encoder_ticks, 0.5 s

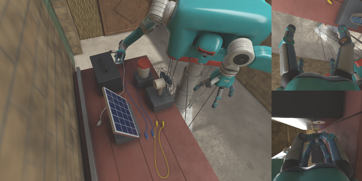R joints -46 19 36 52 -27 91 -91, -17 -557 51, 100 7 -3, -7 69 -72, 9, tips 0 -10 122, 11 0 123, 0 12 123, -11 0 123. L joints 90 28 -67 106 -86 95 6, 354 15 325, 0 0 -100, 0 -100 0, 126, tips 0 73 123, 73 0 123, 0 -73 123, -73 0 123. Torso joints 557. Base. Camera 797 -224 848, -58 -14 -80, -22 97 -1
1520,2259,2456,2640,1746,3089,1018,9,0,-10,122,11,0,123,0,12,123,-11,0,123,3071,2366,1283,3250,1074,3126,2112,126,0,73,123,73,0,123,0,-73,123,-73,0,123,557,0,0,2048

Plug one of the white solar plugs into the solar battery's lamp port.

1553,2293,2458,2585,1748,3099,1022,0,0,10,109,-18,0,100,0,-18,100,19,0,100,3071,2365,1283,3249,1074,3127,2112,126,0,73,123,73,0,123,0,-73,123,-73,0,123,557,0,0,2048
